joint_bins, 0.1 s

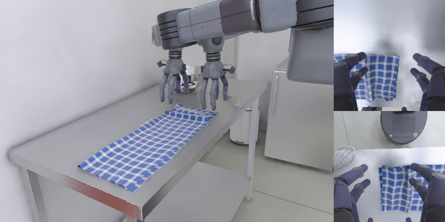R joints 77 65 -94 118 -100 82 145, 438 -182 71, -6 -1 -100, 0 100 -1, 108, tips 22 -64 176, 22 64 176, -22 64 176, -22 -63 176. L joints 79 -4 -92 49 -100 80 -36, 645 -188 70, 6 -1 -100, 0 -100 1, 120, tips 22 69 176, 22 -70 176, -22 -69 176, -22 70 176. Torso joints 755. Camera 16 858 453, 51 -78 -35, -85 -53 -4

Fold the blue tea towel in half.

127 125 128 127 127 128 130 184 128 128 128 128 128 128 128 128 128 128 128 128 128 131 128 132 128 128 129 202 128 128 128 128 128 128 128 128 128 128 128 128 128
